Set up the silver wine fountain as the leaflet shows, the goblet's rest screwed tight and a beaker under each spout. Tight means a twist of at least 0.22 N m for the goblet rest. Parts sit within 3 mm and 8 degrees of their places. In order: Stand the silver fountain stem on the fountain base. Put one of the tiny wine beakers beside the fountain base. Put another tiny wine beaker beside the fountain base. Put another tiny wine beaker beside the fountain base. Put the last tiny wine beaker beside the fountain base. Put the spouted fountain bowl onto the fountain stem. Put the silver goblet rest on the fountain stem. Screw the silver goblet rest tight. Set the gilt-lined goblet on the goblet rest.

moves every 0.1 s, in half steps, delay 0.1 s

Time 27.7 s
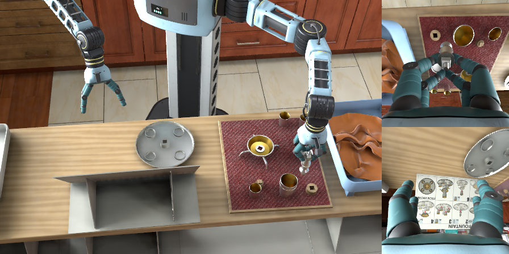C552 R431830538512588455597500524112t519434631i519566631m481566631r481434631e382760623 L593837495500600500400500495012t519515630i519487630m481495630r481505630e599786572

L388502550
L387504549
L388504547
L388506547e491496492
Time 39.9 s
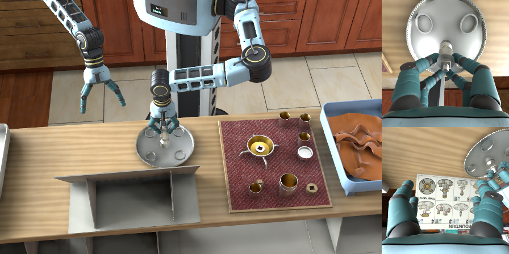C552 R431830538512588455597500524112t519434631i519566631m481566631r481434631e382760623 L481860538501600500400501495022t519520630i519482630m481489631r481510631e555791547

Lt500503500i500495500m500490500r500510500
hold
hold
L501500503
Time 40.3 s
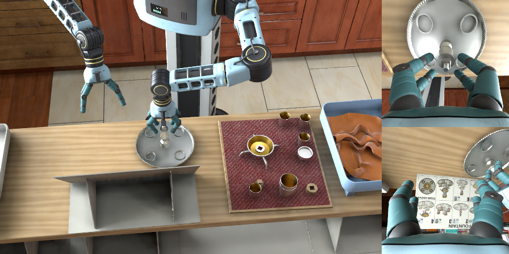C552 R431830538512588454597500524112t519434631i519566631m481566631r481434631e382760623 L481859538501600500400501495042t519529631i519471630m481473631r481527631e555790547

L501496503
L501482503
L501466503
L501454503
L501450503499500502500
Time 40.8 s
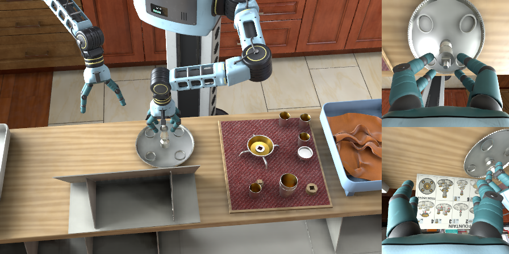C552 R431830538512588454597500524112t519434631i519566631m481566631r481434631e382760623 L481857538501600500400501495041t519529631i519472630m481473631r481527631e555790547

L502448501
L502448501501500503500
L501448503
L502450501
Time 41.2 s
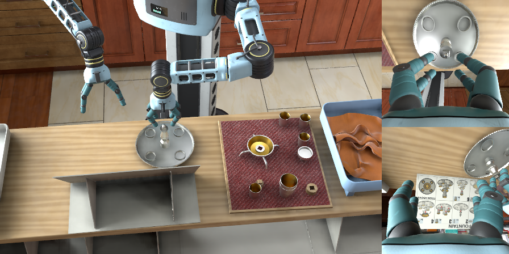C552 R431830538512588454597500524112t519434631i519566631m481566631r481434631e382760623 L481849538500600500400500495041t519529631i519472630m481473631r481527631e556786547

L501464503
hold
hold
hold
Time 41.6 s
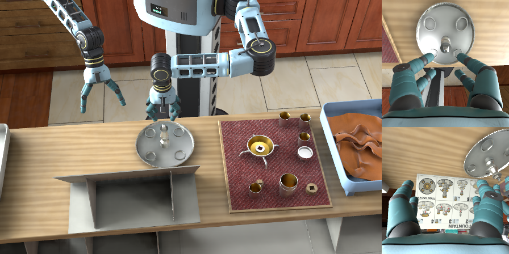C552 R431830538512588454597500524112t519434631i519566631m481566631r481434631e382760623 L481842539499600500400500495041t519529631i519472630m481473631r481527631e557784547

hold
L537498501
L573496499
L600494500
L609494501e599498534
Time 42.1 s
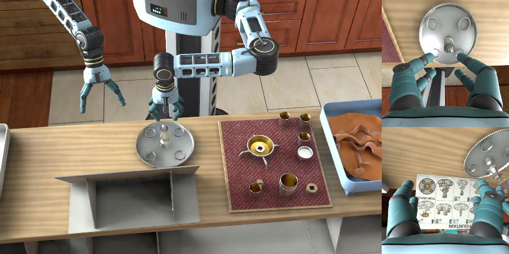C552 R430830538512588454597500524112t519434631i519566631m481566631r481434631e382760623 L485842538500600500400500495041t519529631i519472630m481473631r481527631e561784548

L612494500500500500500e601498542
L612494500e597496549
L618500510
L623508520501498498500
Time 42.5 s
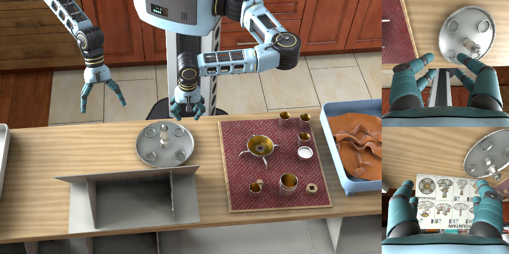C552 R431830538512588454597500524112t519434631i519566631m481566631r481434631e382760623 L503841538499600500400499495041t519529631i519472630m481473631r481527631e578784555

L630514529
L633518531501496498500
L633520531
L632520533
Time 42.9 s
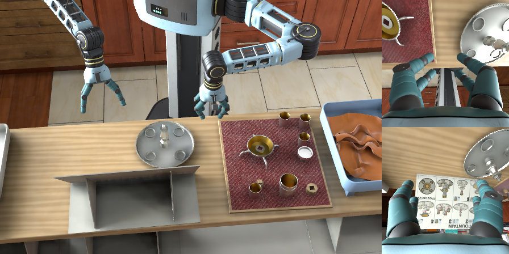C552 R431830538512588454597500524112t519434631i519566631m481566631r481434631e382760623 L523843541498600500400498494041t519529631i519472630m481473631r481527631e596786569

L632518533501498498500
L631518535501496498500
L629518533
L629518533e533512635
